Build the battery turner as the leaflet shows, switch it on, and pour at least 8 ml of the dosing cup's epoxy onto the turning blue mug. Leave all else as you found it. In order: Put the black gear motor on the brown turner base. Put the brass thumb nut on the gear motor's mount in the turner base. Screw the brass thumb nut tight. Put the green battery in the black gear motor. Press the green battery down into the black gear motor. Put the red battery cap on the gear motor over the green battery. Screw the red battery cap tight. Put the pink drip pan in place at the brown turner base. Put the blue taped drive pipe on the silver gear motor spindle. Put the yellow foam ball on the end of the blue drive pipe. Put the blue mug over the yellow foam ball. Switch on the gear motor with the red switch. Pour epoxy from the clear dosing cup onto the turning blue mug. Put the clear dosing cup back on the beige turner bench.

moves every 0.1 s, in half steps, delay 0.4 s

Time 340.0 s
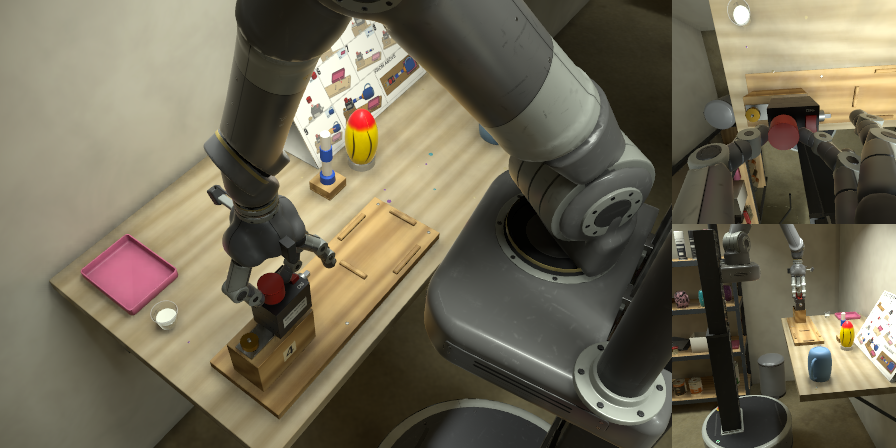C548 R468699404500600501577500563034t500469676i530594676m500527678r470594676e504545369

R501496504503520500500
hold
R501496504500498500500
hold
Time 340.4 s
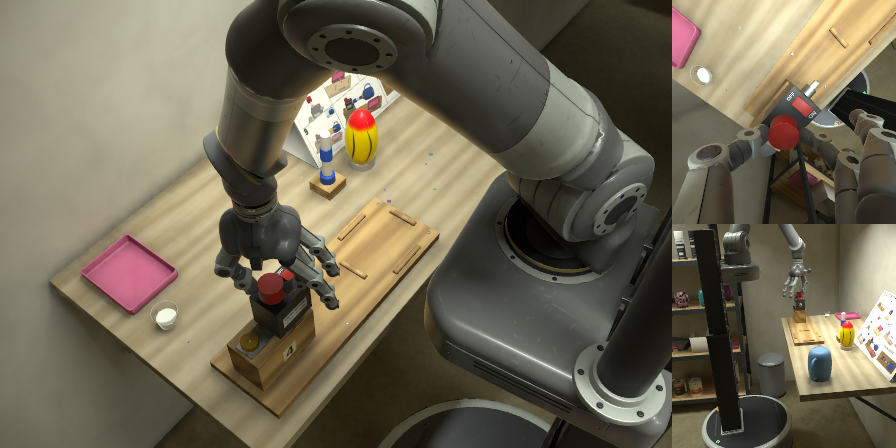C548 R468699404501600500599499490035t500470676i530594676m500527678r470594676e502550358

hold
R501494504t500508498m500488497
R501492504t500503499m500496499
R502486506t500499500m500501500
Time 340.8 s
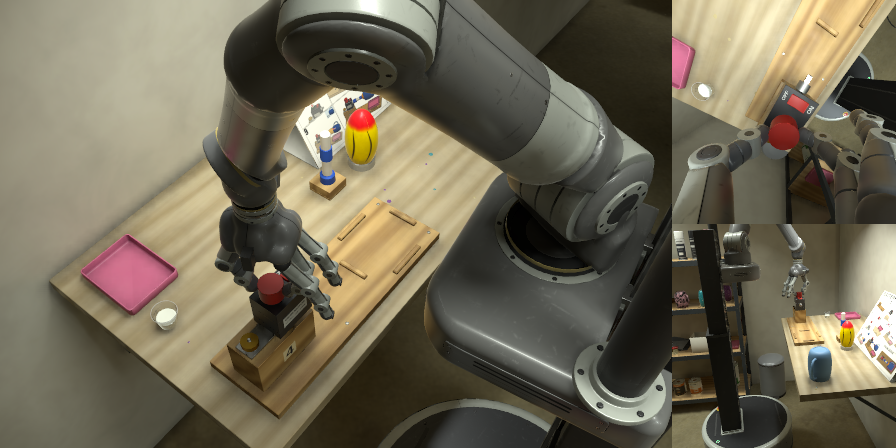C548 R468699404501600500598499480035t500470676i530594676m500528678r470594676e502551357

R502480506500490500500t500498500m500502500
R501486502500454500500t500496500m500502499
R502496499500414500500t500495500m500503499
R502500499500396500500t500493500i500514493m500507500r500514493
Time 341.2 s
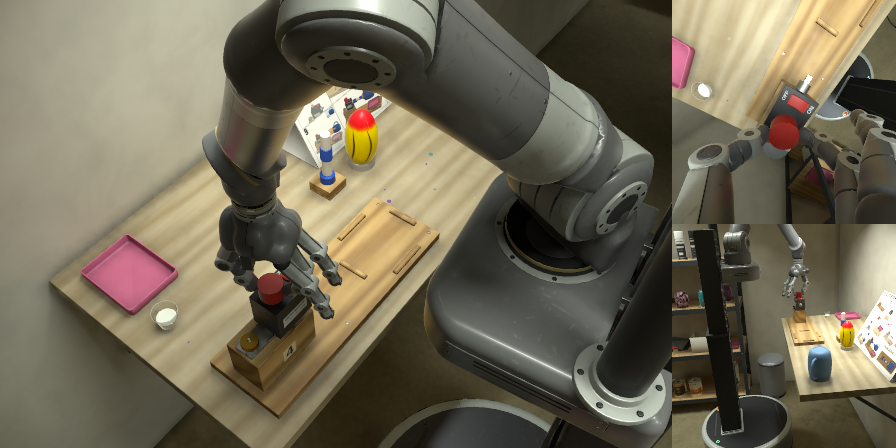C548 R468699404501600500598499480035t500470676i530594676m500528679r470594676e502550357

R501500502500394500500i500520489m500506500r500520489
R500500500500394500500i500522486r500522486
R499500498500394500500i500516489r500516489
R500500500500394500500i500512491r500512491
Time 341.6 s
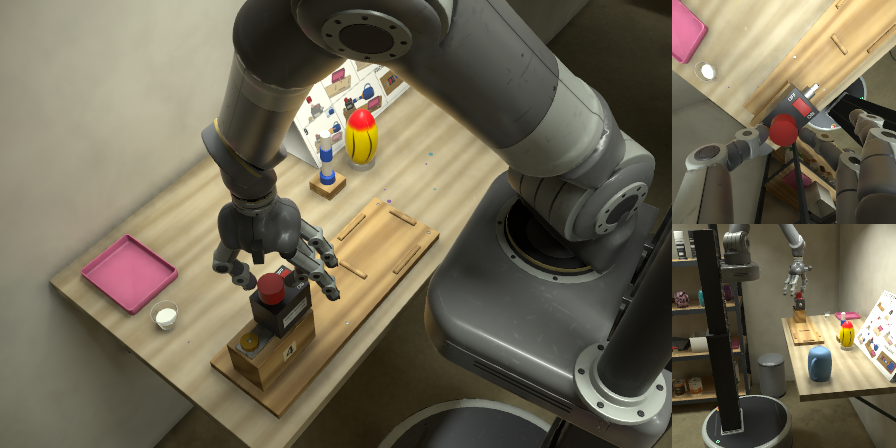C548 R468696405500600500599499514041t500466676i530594676m500531678r470594676e505546361

R500500500500396500500i500508494
R500500500500396500500r500504497
R500500500500396500500
R501500502499396498500
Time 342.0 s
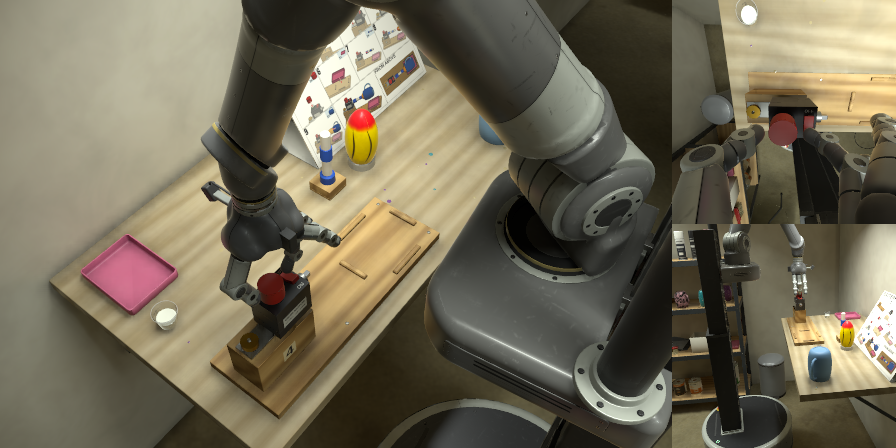C548 R468696404500600501557499582052t500461676i530616663m500537678r470617663e507543372

R501498502499396498500
R500498500500396500500r500502498
R502500499500396500500
R502500499499396498500
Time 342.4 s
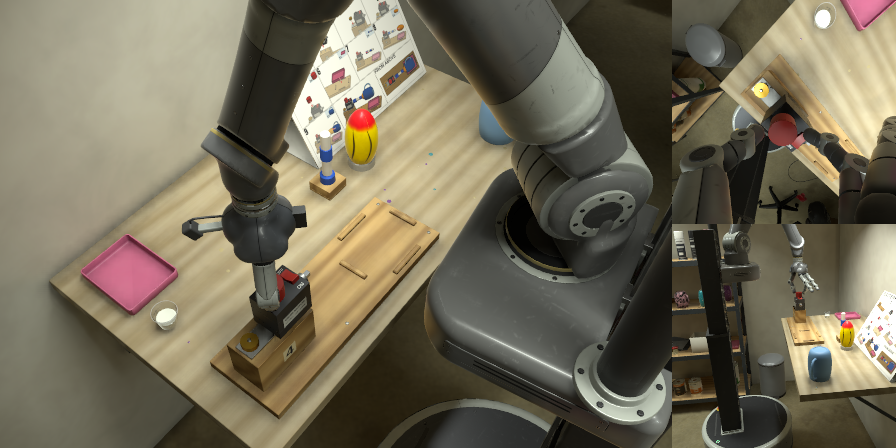C548 R468696404499600501479499598053t500461676i530624657m500537678r470624658e509540381

R500500500499402498500t500504500m500496500r500502498
R500506503498440501500t500512500m500488500
R501512502498480501500t500512500m500488500
R502510499t500502500m500498500
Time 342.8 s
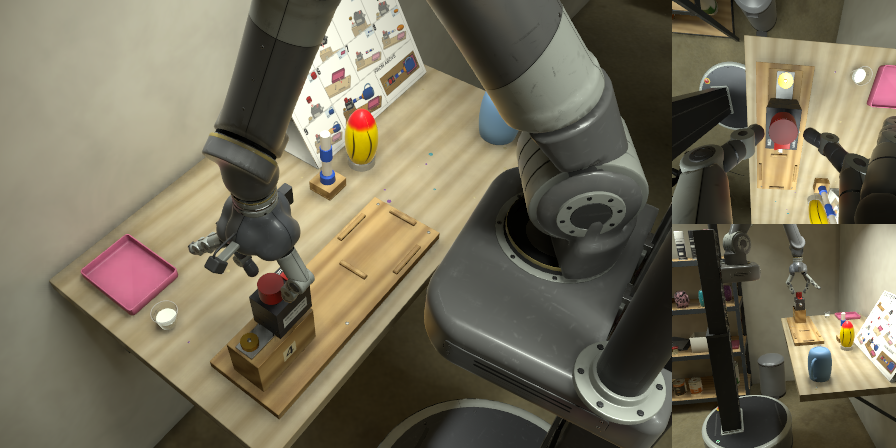C548 R469696404499600501415499552053t500461676i530624657m500537678r470623659e511539389

R499504498t500503499i500499501m500495498r500501499
Rt500505498i500495505m500490497r500497502
Rt500508498i500491508m500488497r500493506
R500500500500508500500t500508498i500491507m500488497r500492506
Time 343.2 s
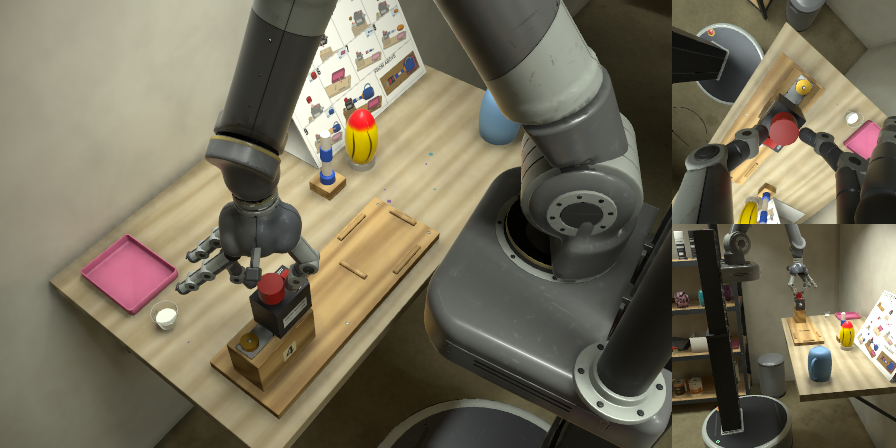C548 R469697404499600499400499507037t500469676i530624657m500529678r470622659e511540394

R500500500500546500500t500509497i500492506m500488496r500494504
R500500500500584500500t500510497i500492506m500486496r500495503
R500500500500600500500i500492505r500493504
R500500500500604500500i500492505r500492505
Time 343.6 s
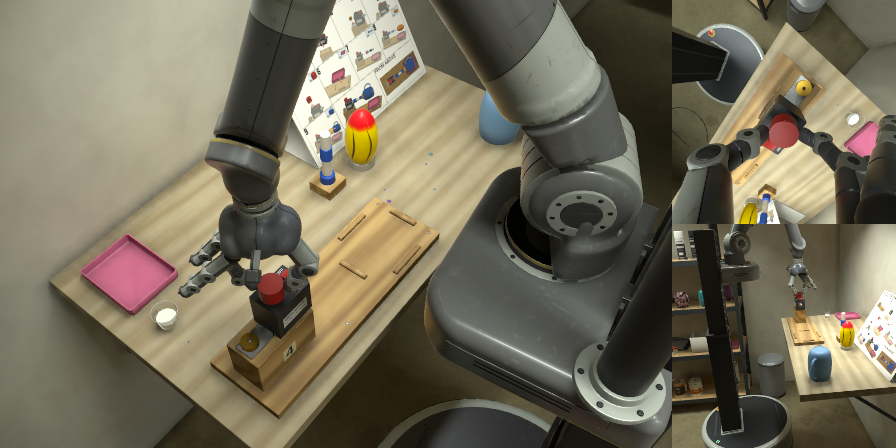C548 R469698404499600499400499507036t500469676i530620661m500528678r470616664e510540394

R500500500500604500500r500492505
R498498501502602499500i500494504r500493504
R498498501502602499500i500494503
R500500503500602500500
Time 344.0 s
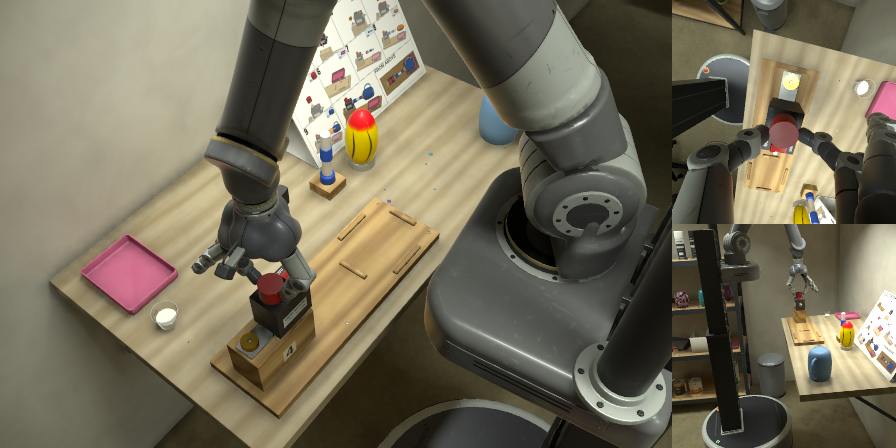C548 R469698404499600500418500557035t500469676i530610669m500527677r470609669e509541390

R500500503501604502500i500498501r500497501
R500498503501604502500i500497501e492512450
R500498503500602500500e492514450
R500498503500602500500r500497501e491514452
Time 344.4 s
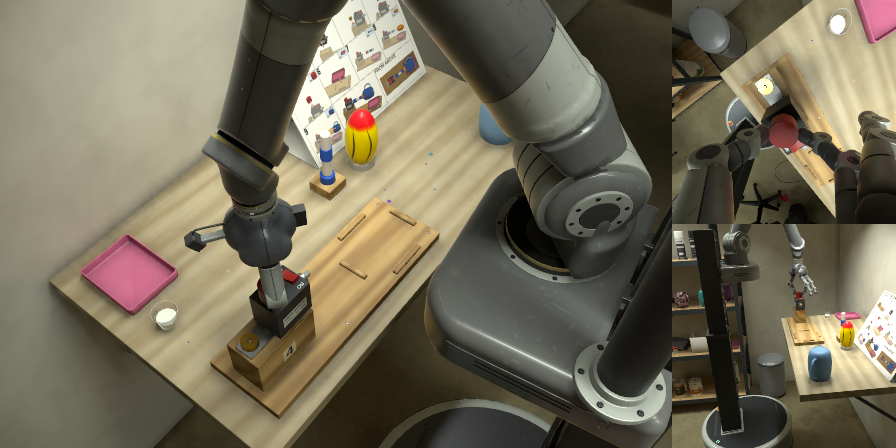C548 R469698404500600500484500599035t500469676i530602673m500527678r470600674e507542381

R500498503502602499500t500511497i500497501e491516452
R500500503502602499500e493518451
R500500503500604500500e492522450
R500498503500604500500e492524447
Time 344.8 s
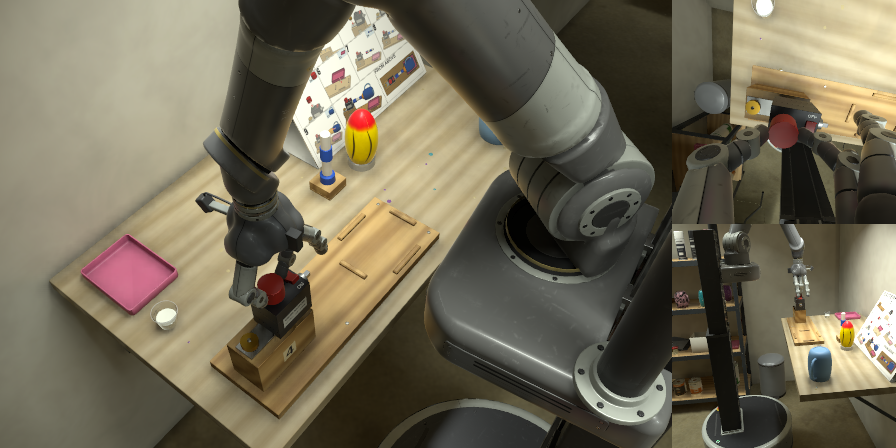C548 R468698404500600500559500581035t500469676i530598675m500527678r470597675e505544371

R501498504502602499500e491526445
R501498504502602499500
R502498503502602499500
R502500503500596500500
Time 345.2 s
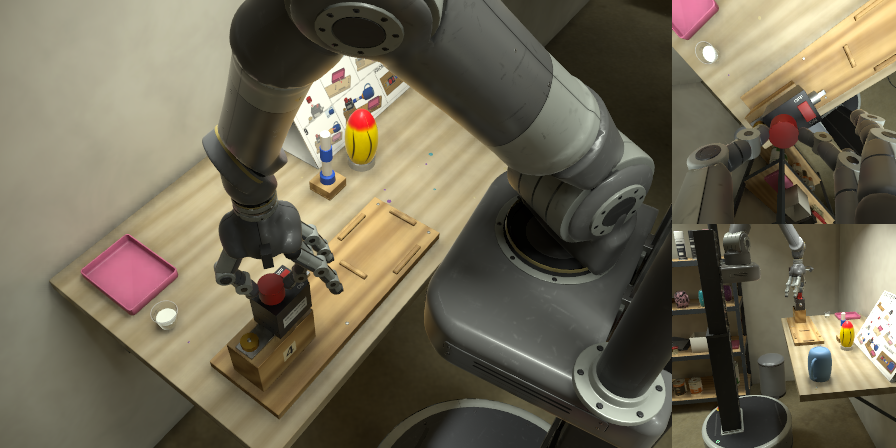C548 R468698404501600500599499514035t500469676i530595676m500527678r470595676e503548361

R502498503500558500500
R502498503500520500500
hold
hold
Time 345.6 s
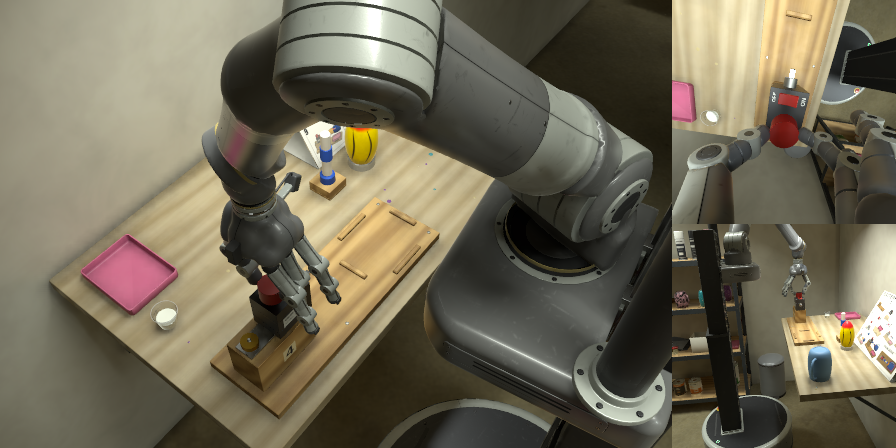C548 R468698405501600500579499439035t500470676i530595676m500528678r470595676e501555349

R502496503t500507498m500489497
R502494503t500502499m500496499
R501490502t500499500m500501500
R501486502502492499500t500498500m500502500
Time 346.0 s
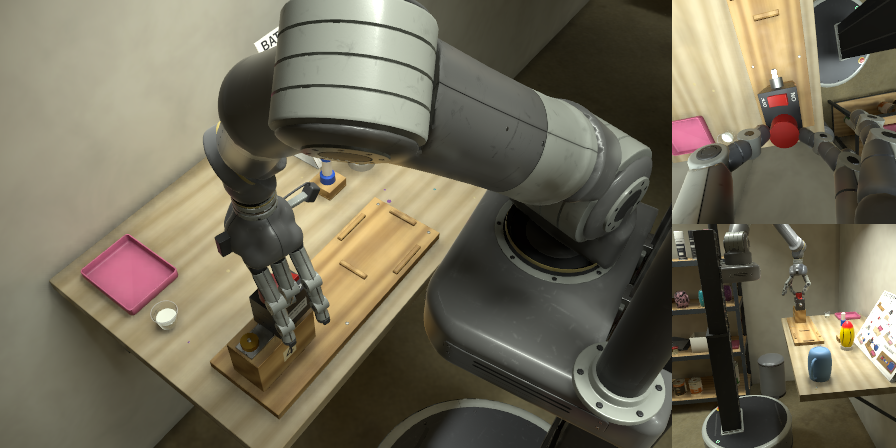C548 R468698405500600499560499420035t500470675i530595676m500528678r470595676e500558345

R501490502500454500500t500496500m500502499
R502498499500414500500t500495500m500503499
R501500502500398500500t500493500i500514493m500506499r500514492
R500500500500396500500i500520489m500505500r500517491
R502500499500396500500t500496500i500522486r500517490
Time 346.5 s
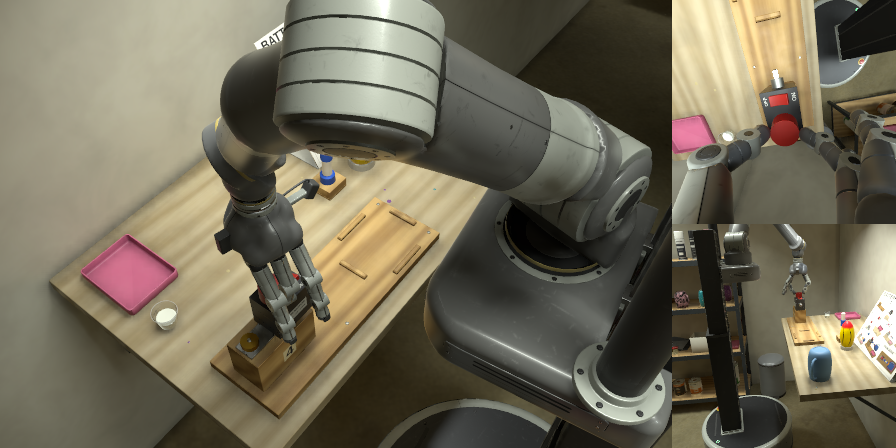C548 R468697405501600500562499422039t500469675i530595676m500531679r470595676e502557345

R500498500500396500500i500515489r500515490
R500498500500396500500i500511491r500513490
R500500500500396500500i500507494r500511492
R500500500500398500500
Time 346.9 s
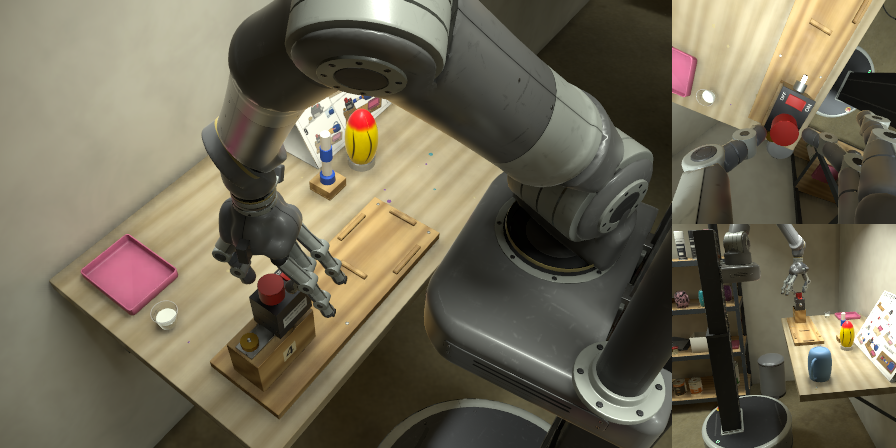C548 R468696405501600500598500482049t500463676i530606671m500536678r470605671e504550356

R501498502500398500500
R501498502499396498500i500501499r500501499
R500500500499396498500
R500500500500398500500
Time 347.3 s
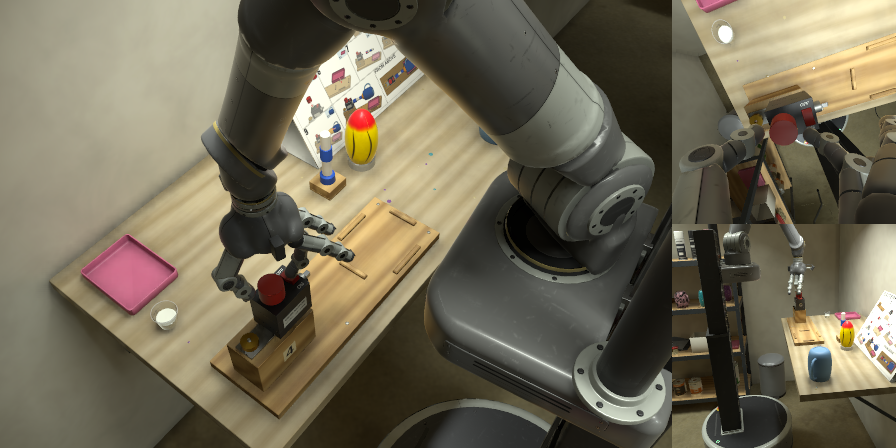C548 R468696404500600501581499559052t500461676i530622659m500536678r470622659e506544367

R500498500500398500500
R503498500500396500500
R502500499497398500500
R500500500499398498500
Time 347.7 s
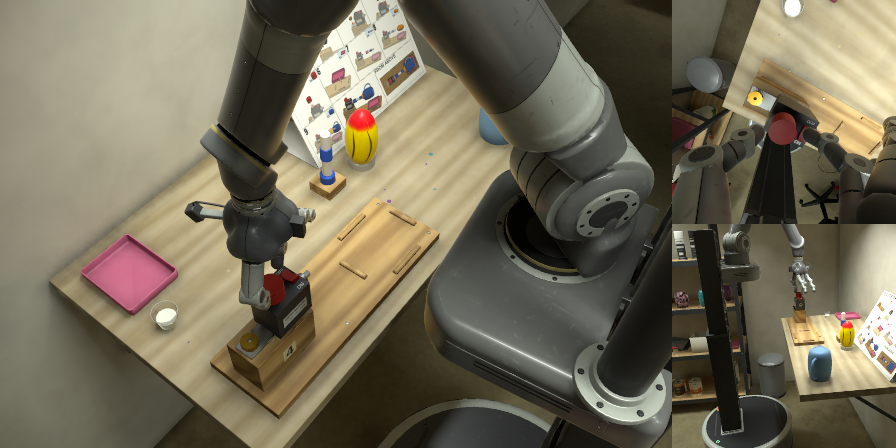C548 R468696404500600501513499599052t500461676i530624657m500536678r470624657e508542376

R498502501500404500500t500504500m500496500
R500508500500440500500t500511500m500488500
R503514500t500511500
R500510500t500501500m500499500
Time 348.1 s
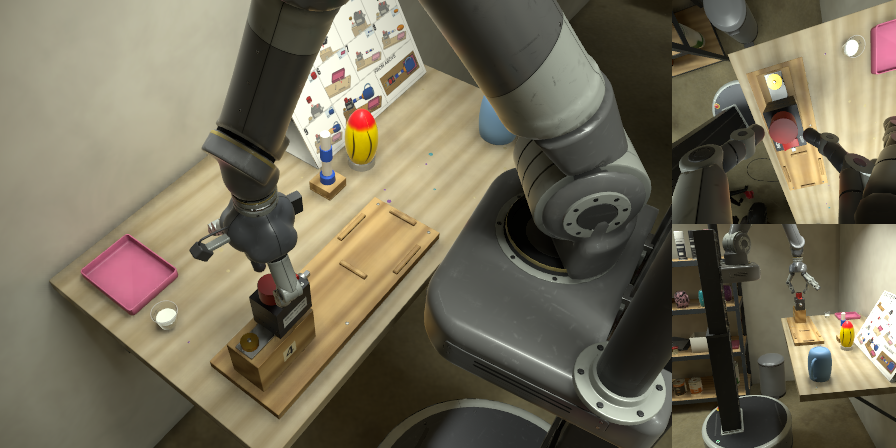C548 R469696404499600500438499579052t500461676i530624657m500536678r470625657e510540385

Rt500502499i500498502m500496498r500497502
Rt500504498i500495505m500491497r500493506
Rt500507498i500493506m500489497r500493506
R500500500498508501500t500507498i500492506m500489497r500492506
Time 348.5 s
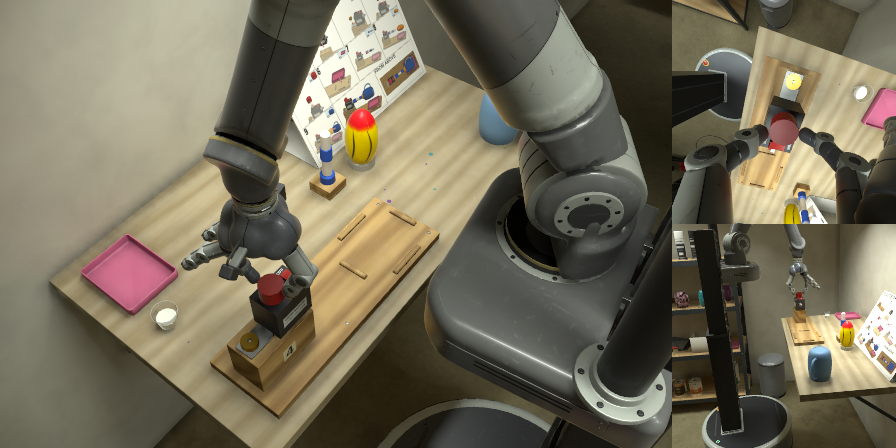C548 R469698404499600500409499542038t500468676i530624657m500529678r470625657e510540390

R500500500498542501500t500508498i500492506m500489497r500492506
R500500500500578500500t500509498i500492506m500487497r500492506
R499500498502596499500i500492505r500492505
R499500498500600500500i500492505r500492505
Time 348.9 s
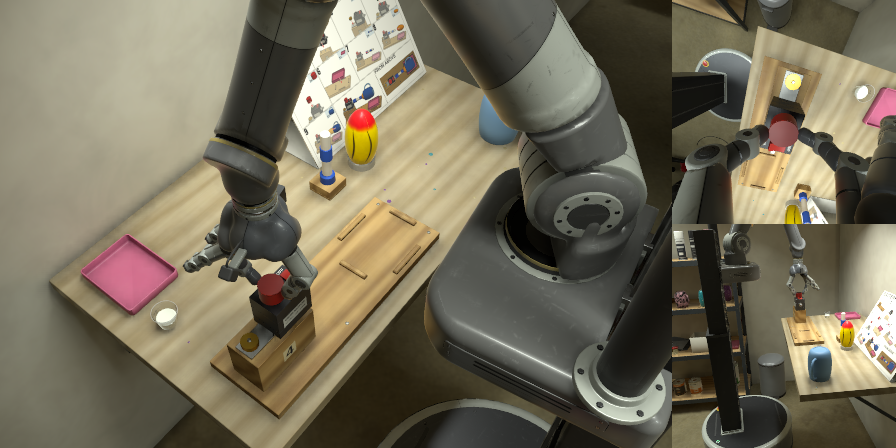C548 R469698404500600500410499543036t500468675i530621660m500528677r470620661e509541390

R500500500500598500500t500509498i500492505r500492505
R500500500500596500500i500492505m500487496r500492505
R498500501501598502500i500492505r500492505
R498498501501598502500
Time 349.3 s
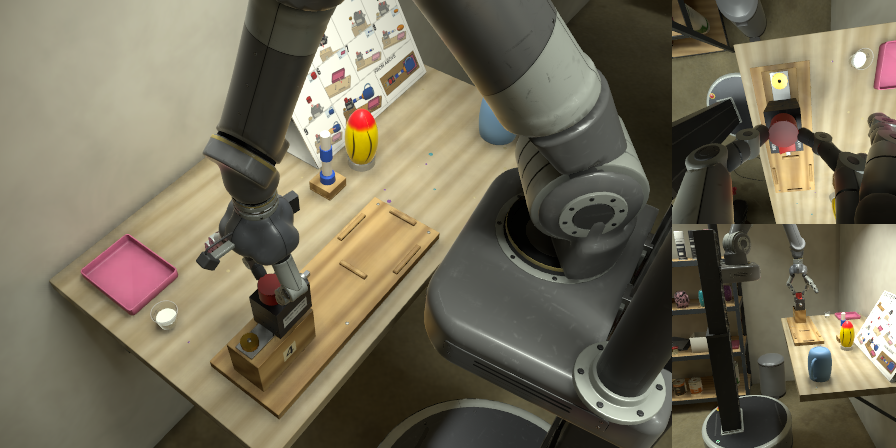C548 R469698404500600500441500581036t500469675i530611668m500527677r470610668e508541385

R498498501500598500500
R498500501500598500500
R498500501502598499500
R498500501502598499500
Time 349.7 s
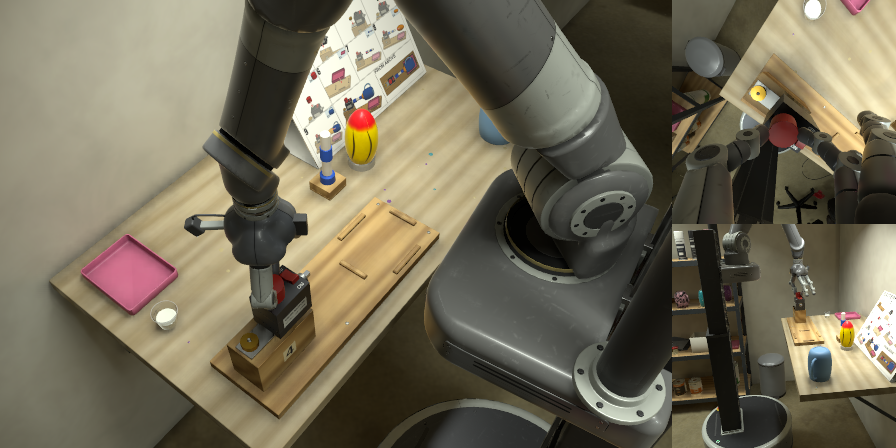C548 R468698404500600500513500599035t500468675i530601674m500527678r470601674e507542378

R498498504500598500500
R498498504500598500500
R500500503500598500500
R500500503502596499500
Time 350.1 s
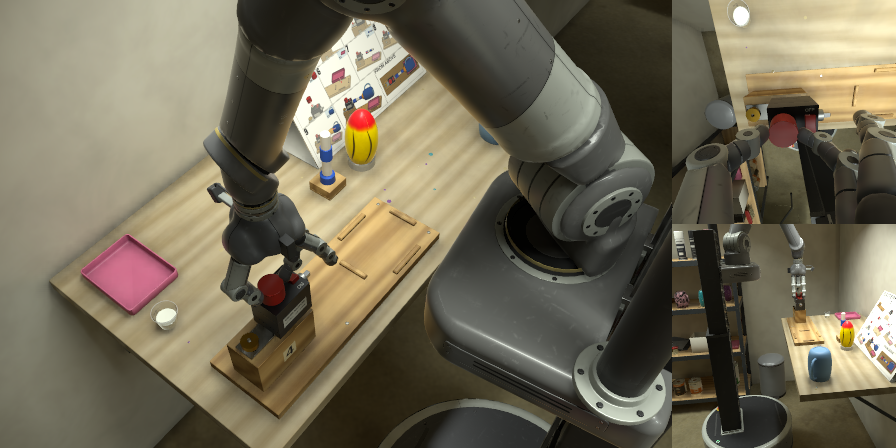C548 R468698404500600500578499563036t500468675i530598675m500527678r470598676e505545368

R501500504502596499500
R502498503503598500500
R502498503500598500500
R502500503500590500500
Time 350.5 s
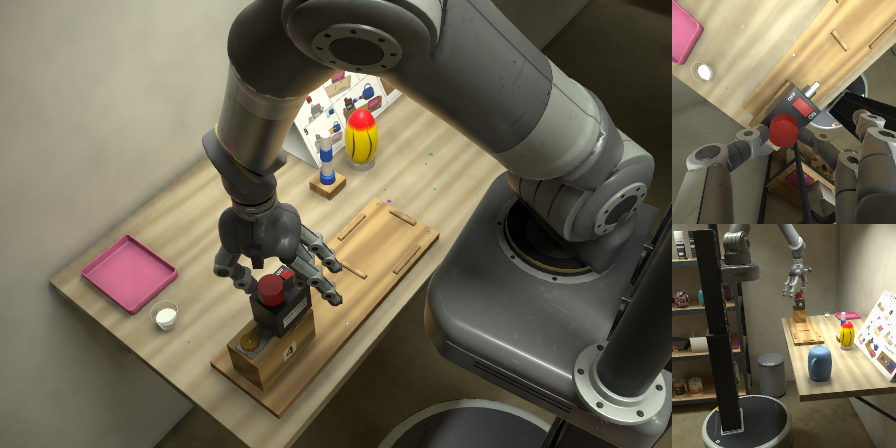C548 R468698404501600500600499492035t500469675i530598675m500528678r470598676e503550358

R501500504500556500500
R502498503
R502498503502502499500
hold
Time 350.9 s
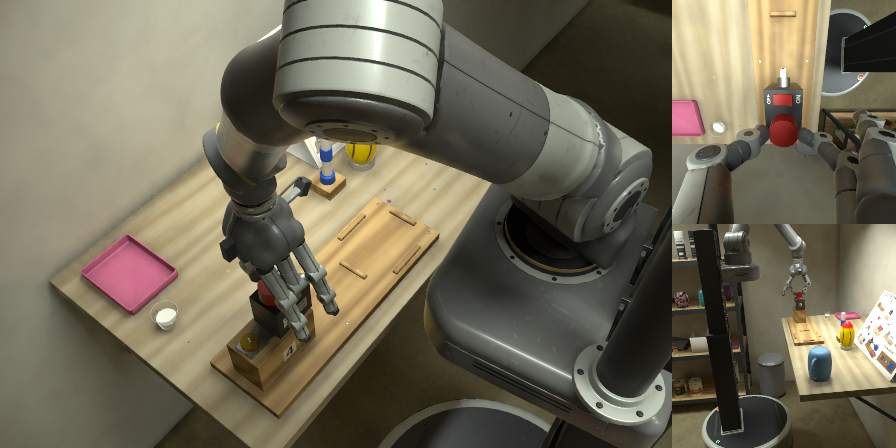C548 R468698405501600499568499426035t500469675i530598675m500528678r470598676e501556347

hold
R502496503t500506498m500489497r500500499
R502494503t500502499m500496499r500500499
R502490503t500499500m500501500r500501500
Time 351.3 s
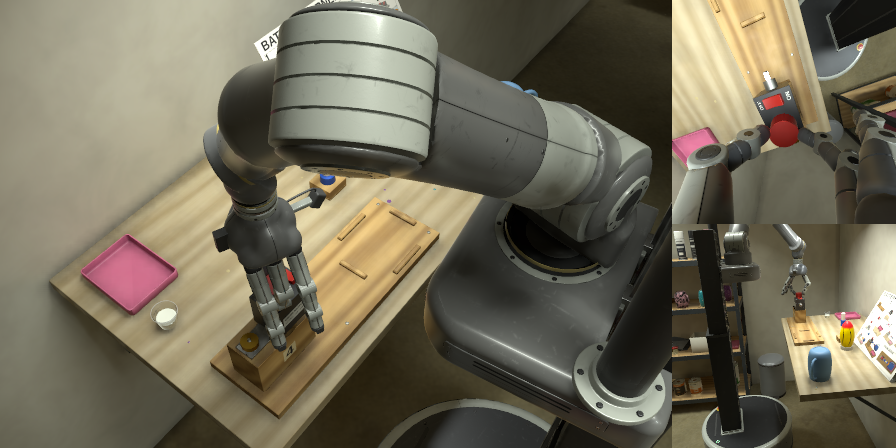C548 R468698405501600500547499412035t500469675i530598675m500528678r470598676e500559343

R502486503500492500500t500498500m500502500r500501500
R501488502500456500500t500496500m500502499
R501496502500416500500t500495500m500503499
R500500500500400500500t500493500i500513492m500506500r500513493
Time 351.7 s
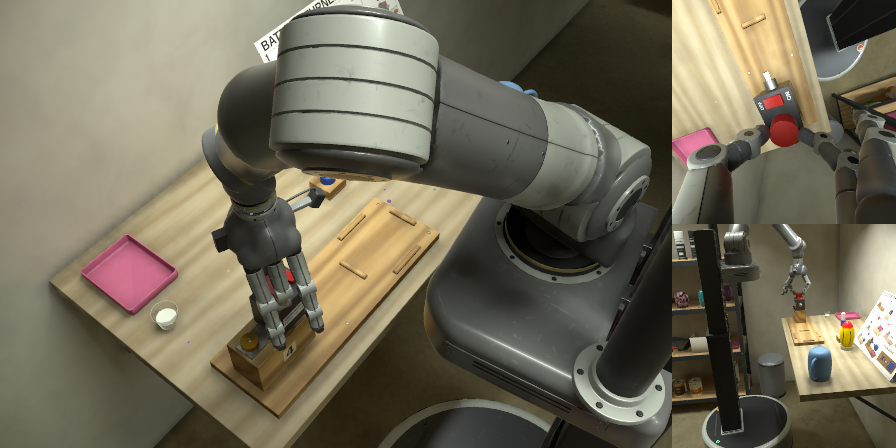C548 R468698405501600500547500412036t500469675i530598675m500529678r470597675e500559342

R500502500499398498500i500516490r500516490
R500500500499396498500i500516490r500514491
R500498500500396500500i500515489r500513489
R500498500498398501500i500511491m500501500r500515488
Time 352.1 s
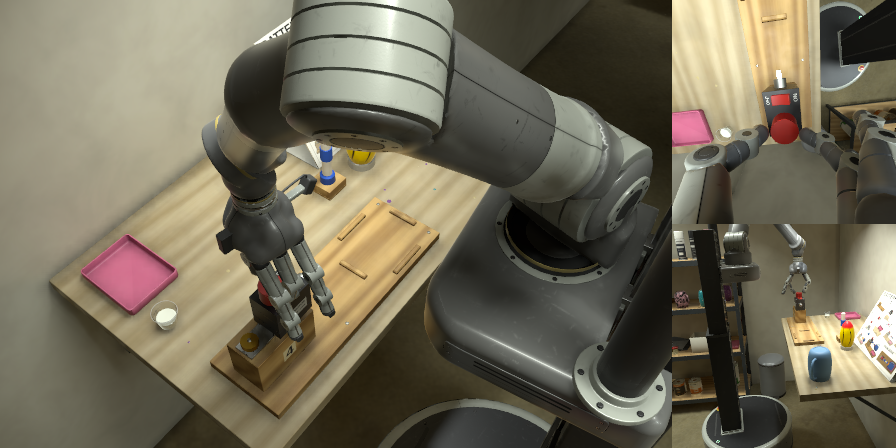C548 R468696405501600500573500432042t500466675i530598675m500531678r470598676e503554347

R500500500500398500500i500508493
R500500500500398500500r500508493
R500500500500398500500r500504496
R500500500500398500500i500501499
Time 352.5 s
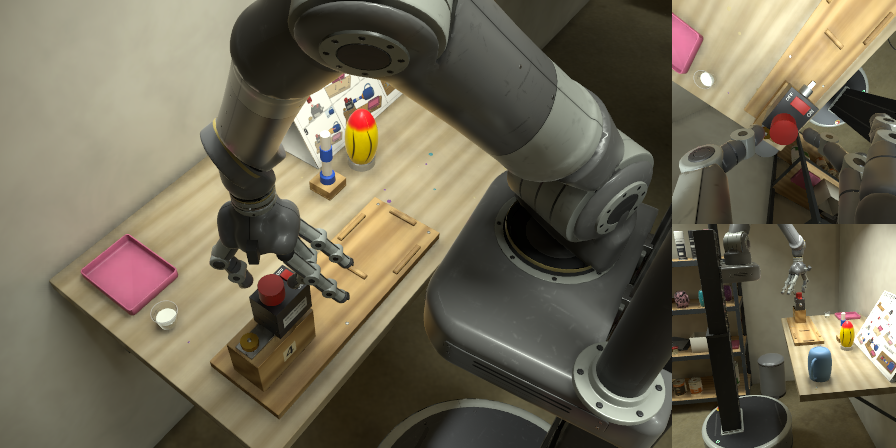C548 R468696405501600501600499505051t500461675i530616664m500536678r470611668e505548359

R501500502500398500500r500504496
R500498500497398500500
R500500500499398498500
R500500500500398500500
